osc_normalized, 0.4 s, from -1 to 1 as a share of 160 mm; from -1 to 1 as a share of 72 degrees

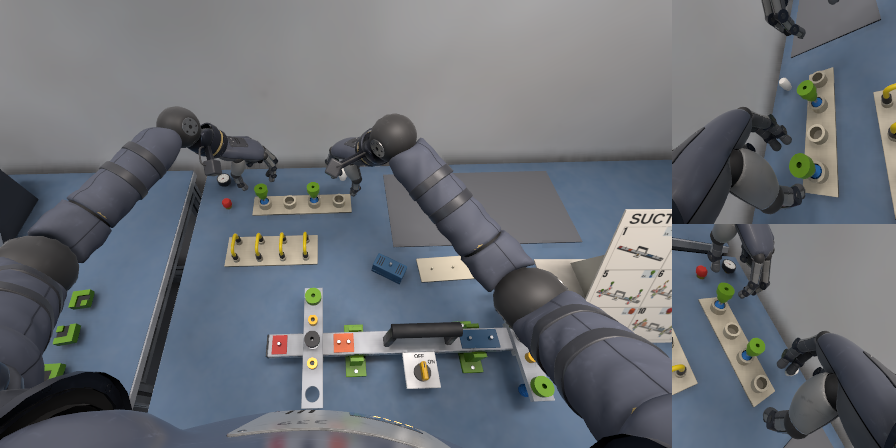R 586 35 147, 0 0 -100, 77 64 0, 50, tips 15 15 124, 24 79 125, 6 79 125, -10 40 66, -21 39 59. L 606 248 103, 0 0 -100, -61 79 0, 50, tips 15 -14 124, 24 -79 126, 6 -79 125, -10 -41 66, -22 -39 60. Base. Head 6 57. Camera 121 6 690, 54 6 -84, 10 -99 0

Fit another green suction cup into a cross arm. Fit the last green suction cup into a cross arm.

[0.186, 0.408, -0.190, 0.001, 0.002, -0.029, -0.03, 0.000, 0.000, 0.000, 0.000, 0.000, 0.000, 0.000, 0.000, 0.000, 0.000, 0.000, 0.000, 0.000, 0.000, 0.000, -0.002, 0.001, 0.003, 0.000, 0.000, 0.000, -0.04, 0.000, 0.000, 0.000, 0.000, 0.000, 0.000, 0.000, 0.000, 0.000, 0.000, 0.000, 0.000, 0.000, 0.000, 0.000, 0.000, 0.000, 0.000, 0.000, 0.000]
